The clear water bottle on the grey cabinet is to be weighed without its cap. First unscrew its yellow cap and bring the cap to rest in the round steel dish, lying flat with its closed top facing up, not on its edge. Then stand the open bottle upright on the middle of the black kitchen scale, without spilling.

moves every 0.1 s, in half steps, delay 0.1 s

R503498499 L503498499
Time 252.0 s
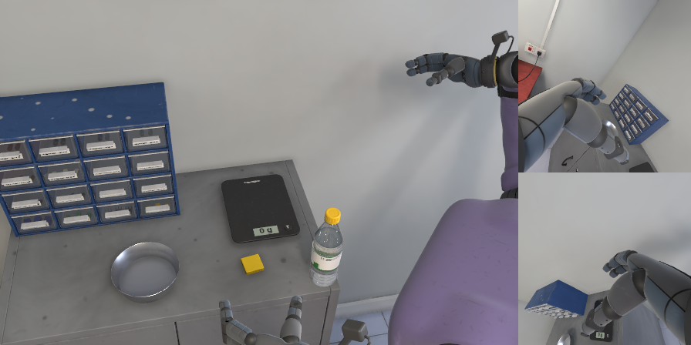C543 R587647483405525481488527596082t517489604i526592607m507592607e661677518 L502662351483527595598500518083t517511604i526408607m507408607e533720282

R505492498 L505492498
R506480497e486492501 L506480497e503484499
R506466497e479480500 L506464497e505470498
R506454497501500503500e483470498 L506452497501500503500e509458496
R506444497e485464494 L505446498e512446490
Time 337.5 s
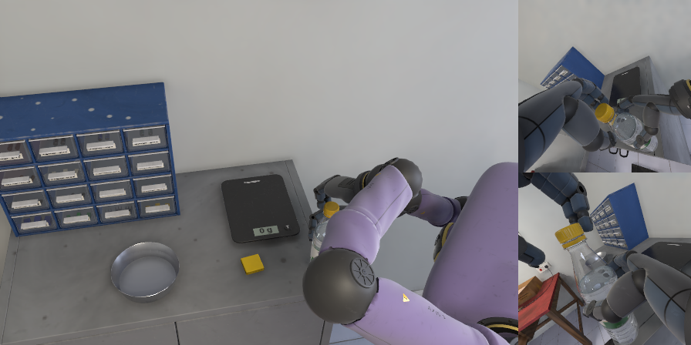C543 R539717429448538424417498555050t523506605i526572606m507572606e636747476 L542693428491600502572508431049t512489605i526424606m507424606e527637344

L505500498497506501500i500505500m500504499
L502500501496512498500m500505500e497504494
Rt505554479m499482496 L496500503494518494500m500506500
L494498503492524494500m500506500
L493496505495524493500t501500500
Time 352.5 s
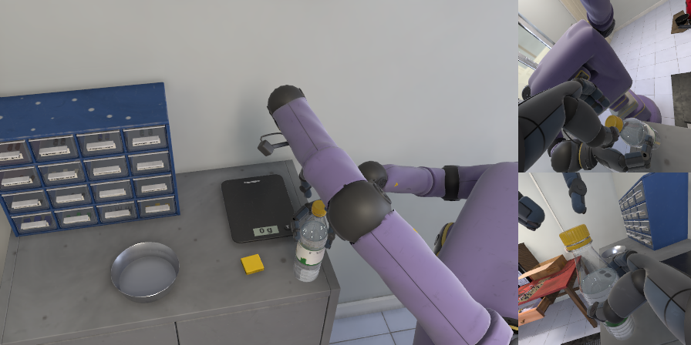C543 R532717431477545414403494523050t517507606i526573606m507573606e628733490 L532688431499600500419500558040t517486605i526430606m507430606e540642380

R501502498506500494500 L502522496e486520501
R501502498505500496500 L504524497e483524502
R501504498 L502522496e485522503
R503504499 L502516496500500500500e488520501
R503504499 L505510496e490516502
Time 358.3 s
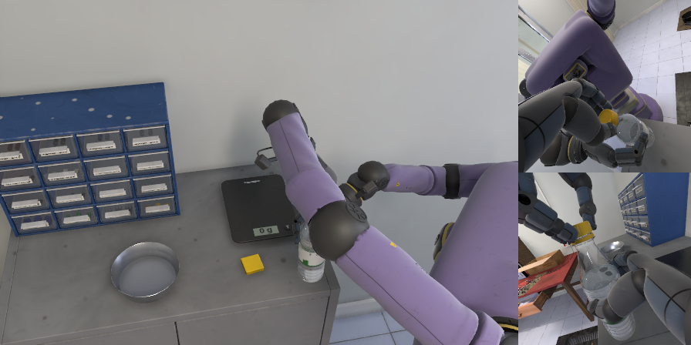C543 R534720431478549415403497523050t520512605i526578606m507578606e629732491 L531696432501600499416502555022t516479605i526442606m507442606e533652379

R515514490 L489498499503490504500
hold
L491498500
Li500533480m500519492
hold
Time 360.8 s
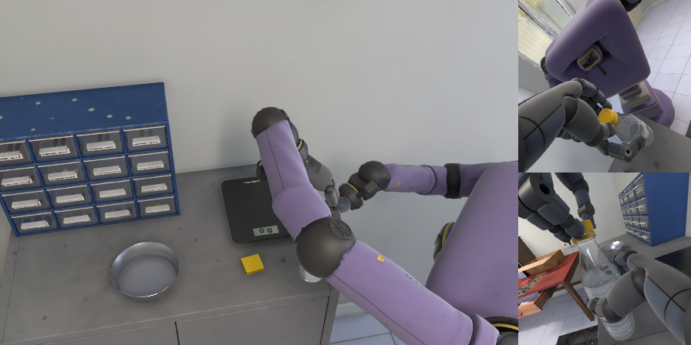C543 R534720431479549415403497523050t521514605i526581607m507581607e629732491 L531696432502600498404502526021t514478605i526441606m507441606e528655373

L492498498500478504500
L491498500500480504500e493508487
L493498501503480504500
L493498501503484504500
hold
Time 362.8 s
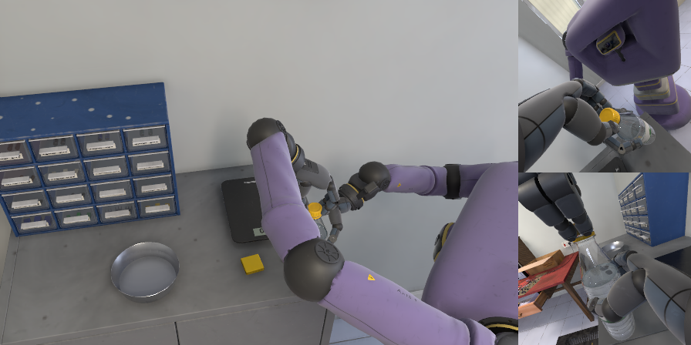C543 R534720431478549415403497523050t521514605i526581607m507581607e629732491 L531696432501600499401501490022t520478605i526441606m507441606e523657364

R511512492 L496498498501474503500e486516479
R510510494 L499498497501474503500
L500498496501474503500
R507510495 L500498496501474503500t505458476
R506508497 L501498498501474503500
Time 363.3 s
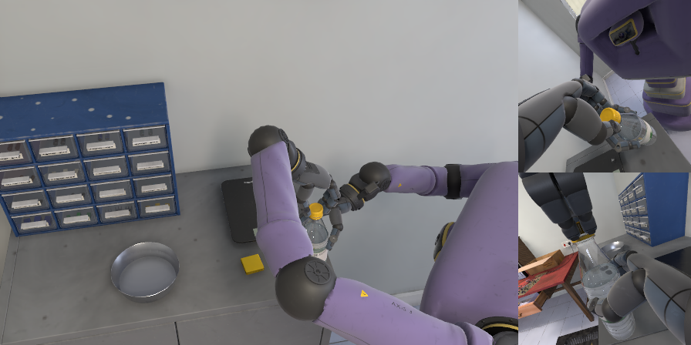C543 R534720430478549416403497523050t521514605i526580607m507580607e629732491 L531696432501600499405501468022t523479605i526441606m507441606e520659357

L501496498499476502500i500533479
R505508496 L502496496499478502500
L502496496501484503500
hold
Lt505458476
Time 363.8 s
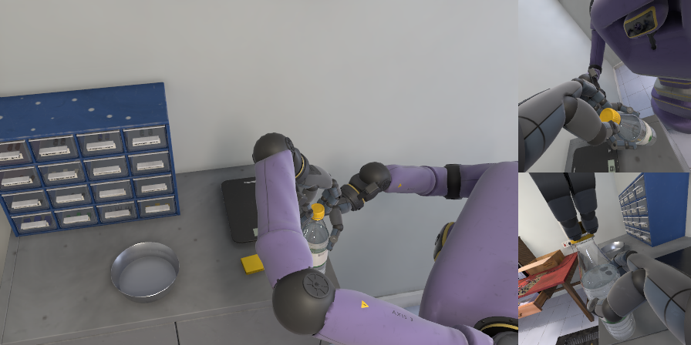C543 R534720430478549416403497523050t521513605i526579606m507579606e629732491 L532696432500600499413500450022t521479605i526441606m507442606e519658351

L500496500500500500500
hold
hold
R504506497 L504496497500488500500
R504504497 L506496497500474500500
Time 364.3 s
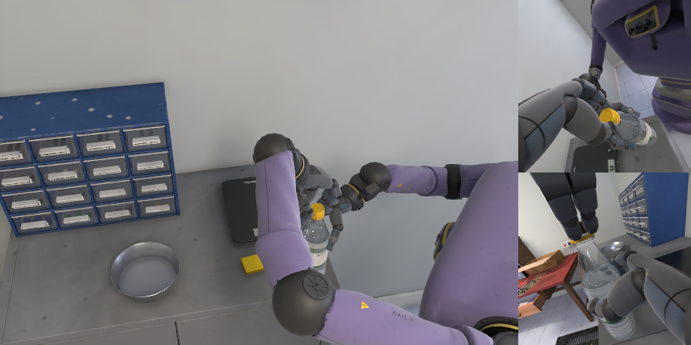C543 R534720430478549416403497524050t521513605i526579606m507579606e629732491 L532696432500600499414500450022t519479605i526441606m507442606e519658351

R502502496 L509496496501460503500e502478467
L511496497499448502500t507462481i500530483m500518493e506470460
R502500496t503547480i500462488m500478496 L513496498500436500500t506467486i500526486m500515494e510462456
R501500498 L510496498500424500500t506468487i500524488m500514495e518450458
L507496499500422500500t507465485i500525486m500514494e528440465
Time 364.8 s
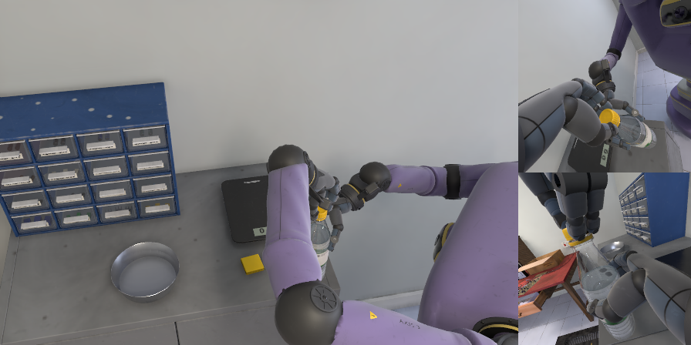C543 R534720430478549416403497523050t519511605i526577606m507577606e629732491 L533696431500600499442499419022t517480605i526443606m507443606e520651341

L507496499500424500500t508461481i500528484m500515493
L504496500500426500500t509455475i500531480m500518492
L504496500500428500500e564412512
L506496501500428500500
L506496501500428500500
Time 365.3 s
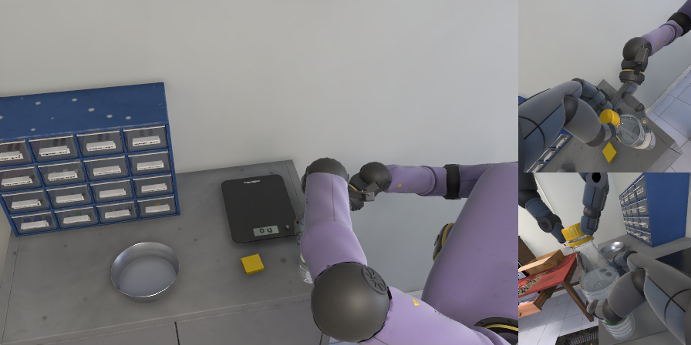C543 R534720430478549416403496523050t519510605i526576606m507576606e629732491 L534696431500600499509499400021t517480605i526443606m507443606e532631336

L504496500500428500500e602420555
Rt505548480i500464489m500480497 L503498499499428502500
L503498499499422502500e572466557
L503498499499418502500e525496547
Rt506549479 L501498498499412502500e493514546
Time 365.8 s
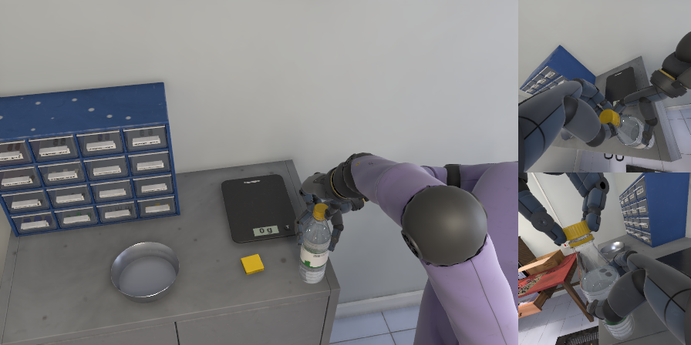C543 R535719430478549416403496523050t519510605i526576606m507576606e629732491 L534695431501600499570499429021t517480605i526443606m507443606e556613349

L503498499499408502500e475528555
L504498500499406502500e465540561
L505498498500404500500e458552566
L505498498498402499500e452564568
L505498496498402499500e464564567
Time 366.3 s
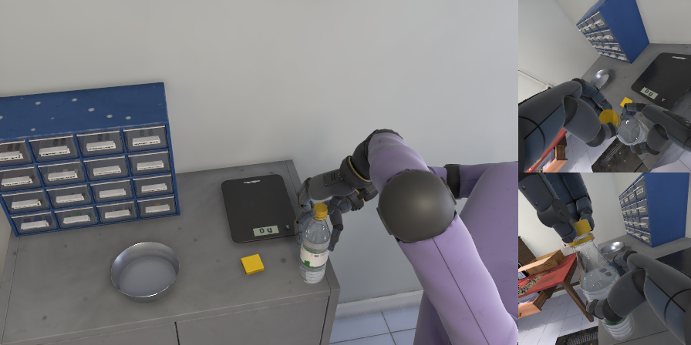C543 R534720430478549416403496523050t520510606i526576606m507576606e629732491 L533695431500600500600500507021t517480605i526443606m507443606e550621362

L505498496498404499500
L506498497498404499500e496546562
L507498499498404499500e476566553
Rt505550478 L504498497498406499500t507459479i500529482m500517493e470570543
L502498496498434499500t508456476i500531480m500518492
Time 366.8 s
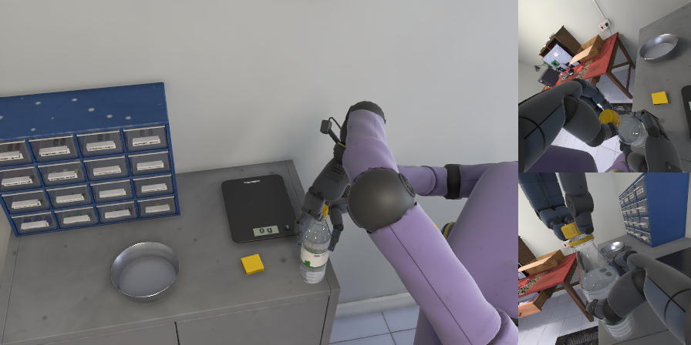C543 R535720430478549416403496523050t521510606i526576606m507576606e629732491 L534695431500600500554500584021t518480605i526443606m507443606e544635378

L504498497500472500500t508456475
L505498498500494500500
L504498497
Lt507458479i500529483m500516493
Lt503480494i500514494m500508497
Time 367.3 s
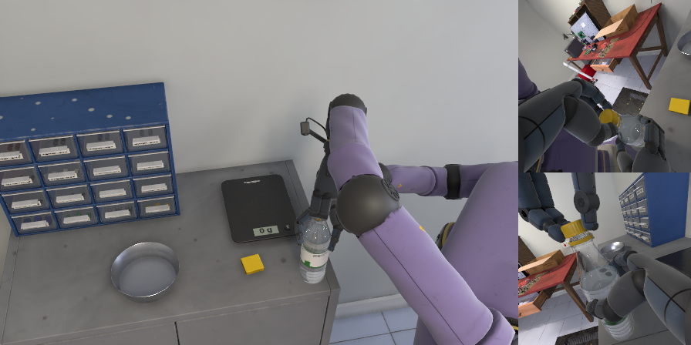C543 R535720430478549416403496523050t521510606i526576606m507576606e629732491 L534695431500600500526500596021t518480605i526443606m507443606e542640381

Lt500501500i500499500m500499500
Lt500502500i500497500m500497500
Lt500504500i500496500m500496500
Lt500510500i500488500m500490500
Lt499509500i500487500
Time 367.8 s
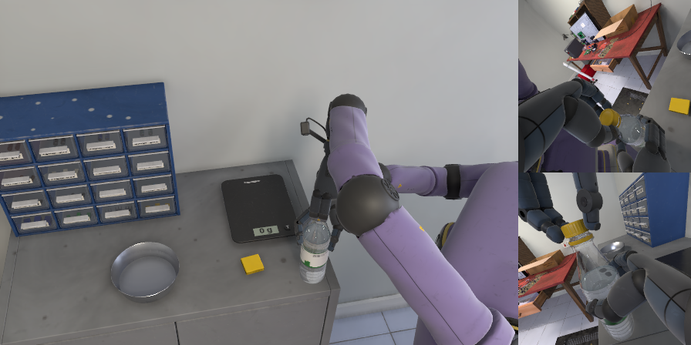C543 R534720430478549416403496523050t521510606i526576606m507576606e629732491 L534695431500600500527500596029t518484605i526439606m507439606e542640381

Lt499504500i500493500
Li500498500
Lt500498500
hold
hold
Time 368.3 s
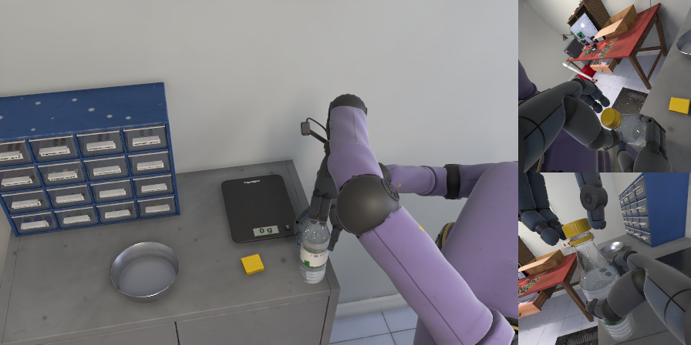C543 R534720430478549416403496523050t521510606i526576606m507576606e629732491 L534695431500600500527500596045t517490605i526430606m507430606e542640381

hold
L501498498500530500500
L501496498500570500500e507470479
L502496496500592500500e512454465
L502496496500596500500
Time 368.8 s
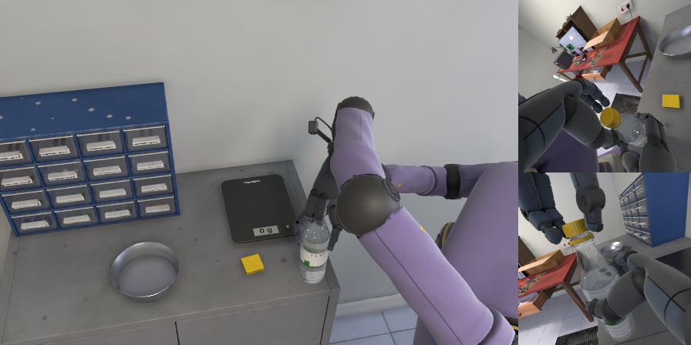C543 R534720431478549416403496523050t521510606i526576606m507576606e629732491 L534695431500600499550500587043t517489605i526430606m507430606e543637378

L501496498500596500500
L500496500502596501500
L501496498503598499500
L501496498501598498500
L501498498500596500500
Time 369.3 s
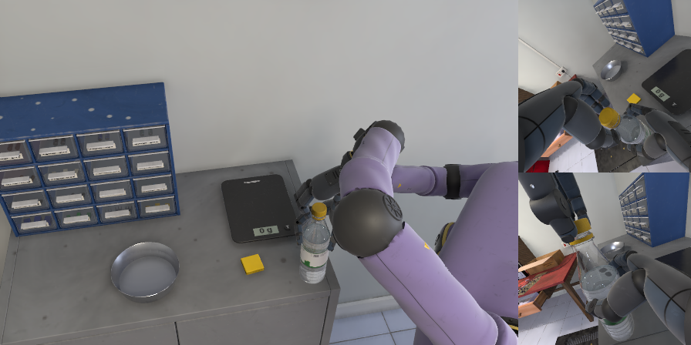C543 R534720430478549416403496523050t521510606i526576606m507576606e629732491 L534694431500600500599500512043t517489605i526430606m507430606e537632363

L503500499500596500500e456528425
L503498499500596500500
L503496499500598500500
L503498499501592498500e465548443
L501498498501582498500
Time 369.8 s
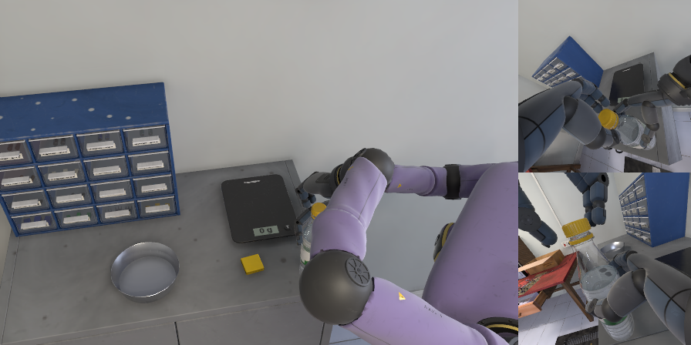C543 R534720430478549416403496523050t522510606i526576606m507576606e629732491 L534694431500600499569500428043t517489605i526430606m507430606e525641342

L503496499500578500500t500495500i500505500m500505500
L503498499500576500500
L503498499500576500500t500495500i500505500m500505500
L501498498502556501500t500496500i500505500m500505500
L501498498502526501500t500496500i500505500m500505500
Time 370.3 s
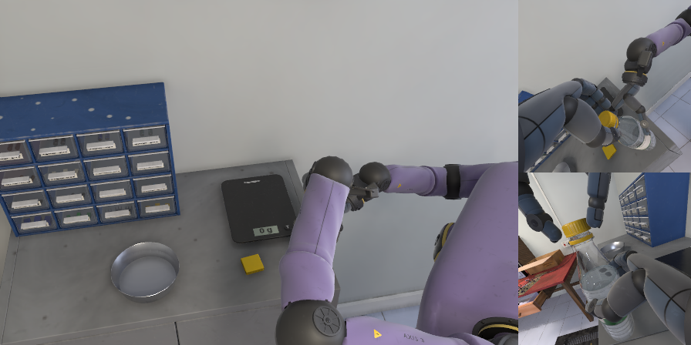C543 R534720430478549416403496523050t522510606i526576606m507576606e629732491 L534694431500600499501499400034t517485605i526435606m507435606e519653335

Li500505500m500505500
Lt500496500i500505500m500505500
Lt500501500i500505500m500499500
Li500505500
Li500506500
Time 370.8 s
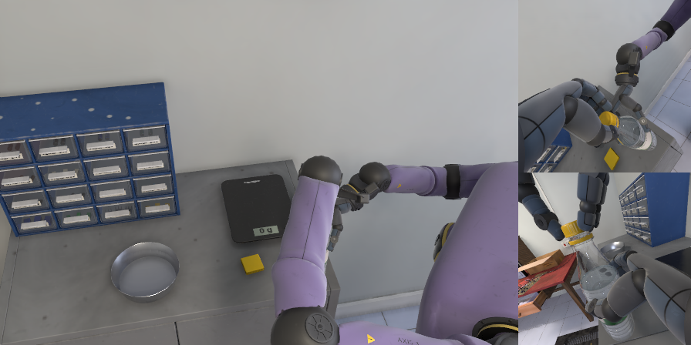C543 R534720430478549416403496523050t522510606i526576606m507576606e629732491 L534695431500600500490500401027t517483606i526440607m507440607e518656335

hold
hold
hold
hold
Lt500498500i500502500m500501500
Lt501478494i500515494m500509497
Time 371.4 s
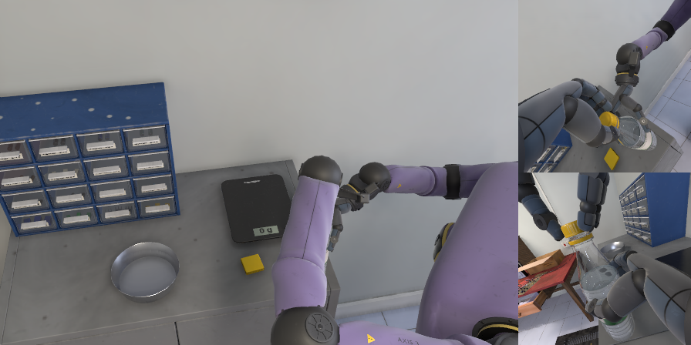C543 R534720430478549416403496523050t522510606i526576606m507576606e629732491 L534695431500600500490500401028t517484606i526441607m507441607e518656335

Lt504461484i500526487m500515494
L503498499500488500500t506453474i500532480m500519491
L503498499500468500500t503455475
L504496500500450500500t500456475i500532480m500520491
L504496500500434500500
